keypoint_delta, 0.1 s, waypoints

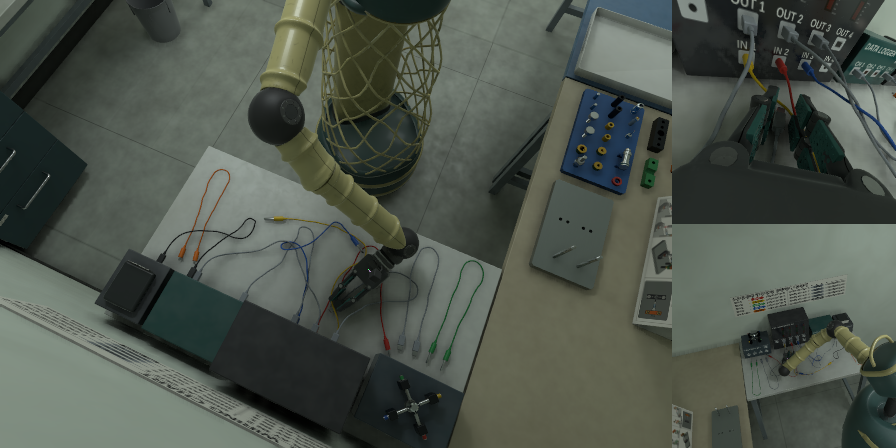R 36 1138 170, -71 34 -61, -65 0 76, 25. Base. Camera 1175, 2 95 32, 100 -2 0

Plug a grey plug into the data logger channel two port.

R500503500503500497497500503 B500500500
